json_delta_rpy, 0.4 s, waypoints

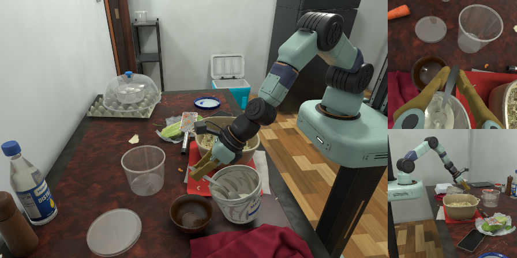R 483 112 867, 61 -10 -79, -27 -96 -9, 12. Camera 534 583 1281, -8 -85 -51, -100 10 -1

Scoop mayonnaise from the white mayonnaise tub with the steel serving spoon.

{"arm": {"position": {"x": -3.6, "y": 2.2, "z": -12.2}, "rotation": {"roll": 3.5, "pitch": 8.7, "yaw": 0.5}, "grip": 0.00}}
